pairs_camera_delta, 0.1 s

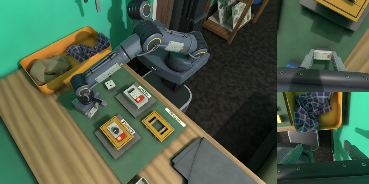R -252 -475 1025, 0 55 84, -67 -62 40, 110. L -222 95 912, 0 55 84, -49 73 -48, 44. Base. Camera 866, 0 -55 -84

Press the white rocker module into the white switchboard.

R: position x=+0 y=+0 z=+0 rotation rx=+0.0 ry=-0.1 rz=+0.0 | L: position x=+2 y=-22 z=-30 rotation rx=+0.0 ry=+0.5 rz=+0.6 grip=-10 | base forward=+0 left=+0 turn_left=+0.0
